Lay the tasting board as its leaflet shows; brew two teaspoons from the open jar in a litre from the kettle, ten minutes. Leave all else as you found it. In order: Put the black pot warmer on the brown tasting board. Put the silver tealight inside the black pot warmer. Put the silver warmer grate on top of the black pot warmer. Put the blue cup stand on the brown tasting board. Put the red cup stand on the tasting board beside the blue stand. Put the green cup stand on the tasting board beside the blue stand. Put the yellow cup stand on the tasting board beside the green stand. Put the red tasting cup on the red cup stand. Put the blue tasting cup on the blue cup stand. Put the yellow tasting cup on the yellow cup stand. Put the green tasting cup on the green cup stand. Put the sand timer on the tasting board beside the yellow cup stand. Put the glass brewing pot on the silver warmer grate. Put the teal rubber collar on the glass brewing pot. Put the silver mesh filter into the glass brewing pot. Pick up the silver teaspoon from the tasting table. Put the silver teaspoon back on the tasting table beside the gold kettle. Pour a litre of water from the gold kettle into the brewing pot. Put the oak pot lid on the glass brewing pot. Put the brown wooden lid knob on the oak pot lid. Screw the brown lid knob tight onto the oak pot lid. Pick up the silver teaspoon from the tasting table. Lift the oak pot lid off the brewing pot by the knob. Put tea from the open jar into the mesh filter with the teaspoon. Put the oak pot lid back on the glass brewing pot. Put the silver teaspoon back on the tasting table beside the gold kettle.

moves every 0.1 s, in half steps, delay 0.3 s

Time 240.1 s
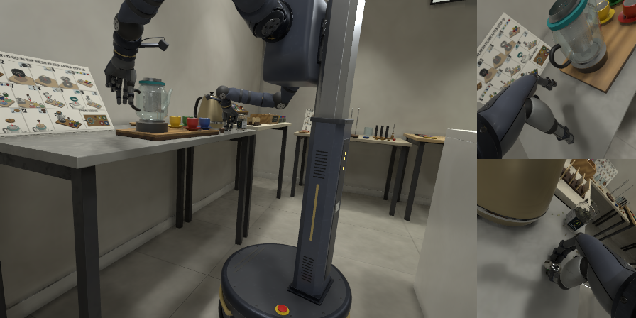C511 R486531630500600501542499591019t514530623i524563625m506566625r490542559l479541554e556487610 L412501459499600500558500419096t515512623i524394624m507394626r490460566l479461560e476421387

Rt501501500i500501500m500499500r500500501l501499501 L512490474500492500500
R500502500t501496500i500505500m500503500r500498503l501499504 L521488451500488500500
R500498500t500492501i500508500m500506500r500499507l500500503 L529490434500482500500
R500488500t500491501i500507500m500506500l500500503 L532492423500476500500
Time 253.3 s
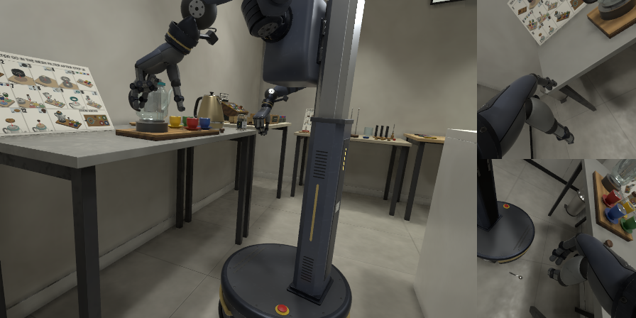C511 R537536597512599502437509423013t515533625i524561625m506561625r490540566l478540559e612450626 L453502406500600500594500466096t515512623i524394624m507394626r490460566l479461560e534402386

R503602493500496507500m500502500
R503602493500496507500t500498500i500502500m500503500
R503604493500496507500t500498500
R501602494500496507500t500497500i500502500m500502500
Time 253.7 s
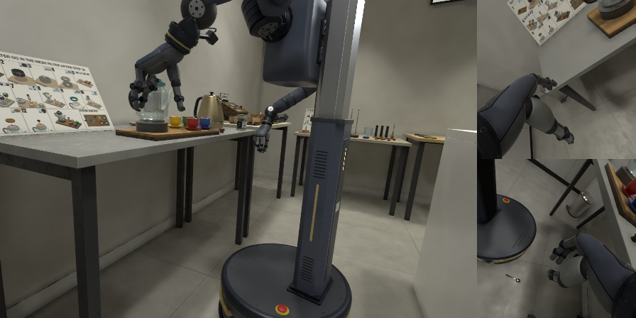C511 R537556596508600501439506421018t515530625i524564625m506563625r490540566l478539559e608459625 L453502406500600500594500466096t515512623i524394624m507394626r490460566l479461560e534402386

R502596496500496507500i500502500
R502580496499498506500m500501500
R501556497499498503500t500499500m500501500
R499530498501498502500
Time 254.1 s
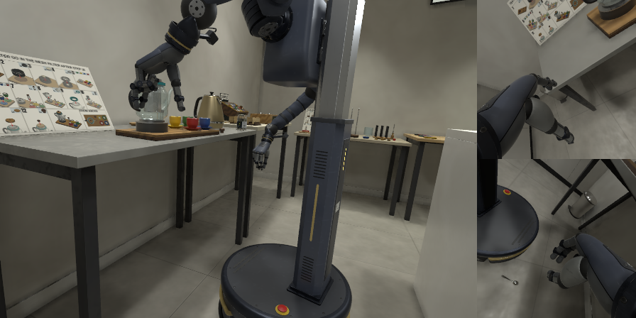C511 R538582595502600501441502419023t515528625i524566625m506566625r490540566l479539559e601478617 L453502406500600500594500466096t515512623i524394624m507394626r490460566l479461560e534402386

R500510500
hold
hold
R500500500
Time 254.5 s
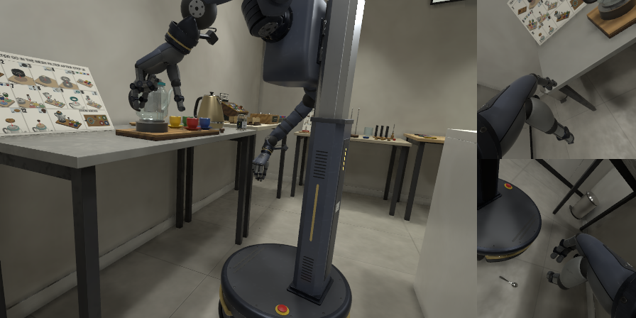C511 R538593594500600500442500418025t515527625i524567625m506567625r490540566l479539559e599484613 L453502406500600500594500466096t515512623i524394624m507394626r490460566l479461560e534402386

R500502500 L500502500
R500506500e496502505 L500506500e500508500
R500512500e496508505 L500512500e503514501
R500518500e501518502 L500518500e503520501
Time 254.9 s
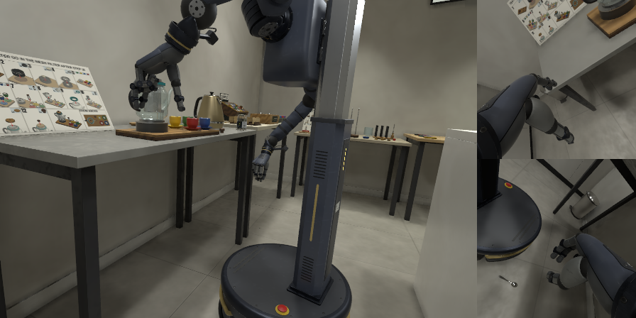C511 R538593594500600500442500418025t515526625i524567625m506567625r490540566l479539559e599484613 L453502406500600500594500466096t515512623i524394624m507394626r490460566l479461560e534402386

R500524500e502526499 L500524500e500526500
R500532500e500532500 L500532500e500532500
R500538500e500536500 L500538500e500538500
R500542500e500542500 L500542500e497540499
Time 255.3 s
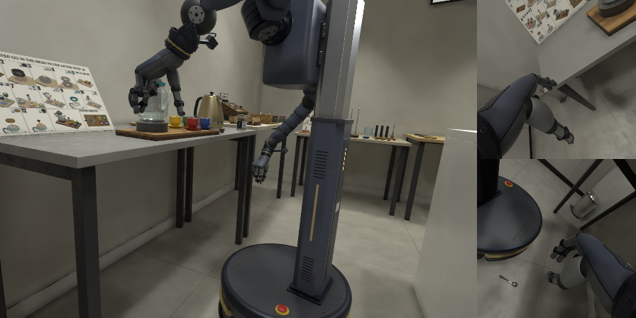C511 R538596594500600500442500418025t515526625i524567625m506567625r490540566l479539559e598486613 L453506406500600500594500466096t515512623i524394624m507394626r490460566l479461560e534404386

R500548500e498546497 L500546500e494542499
R500550500e497548495 L500550500e493542497
R500546500e498544497 L500546500e494542499
R500540500e500540500 L500540500e500540500
